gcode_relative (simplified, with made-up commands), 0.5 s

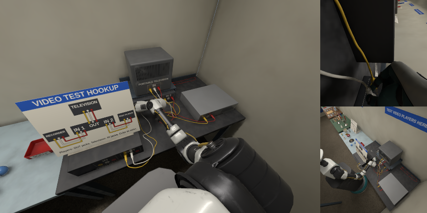R 605 -280 48, 71 -15 -69, 31 94 11, 0, tips 15 37 124, 16 59 126, 7 44 65, -10 42 58, -21 41 53. Base. Head -38 45. Camera 67 -54 669, 53 -43 -73, -62 -79 1

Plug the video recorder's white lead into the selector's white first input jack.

G91 G1 X4.6 Y-1.6 Z0.1
